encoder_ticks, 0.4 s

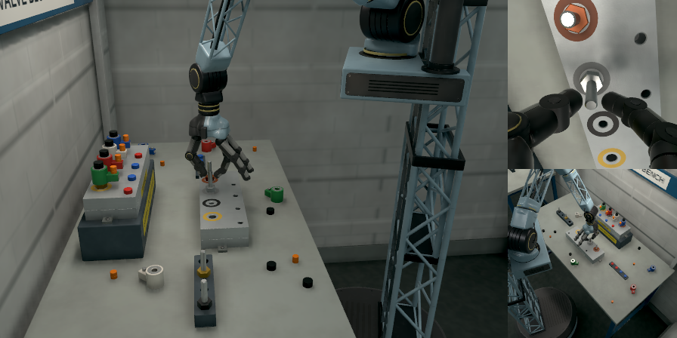R joints -55 57 -36 122 80 30 133, 533 213 127, 0 0 -100, -100 -6 0, 19, tips 0 -22 176, 30 112 167, 0 20 178, -30 113 166. Torso joints 768. Base. Camera 123 1445 684, 20 -90 -39, -97 -23 1
1419,2699,1640,3439,2953,2391,3557,19,0,-22,176,30,112,167,0,20,178,-30,113,166,768,0,0,2048

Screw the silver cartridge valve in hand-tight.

1425,2696,1646,3441,2951,2385,3510,19,0,-23,176,30,124,157,0,19,178,-30,124,157,768,0,0,2048
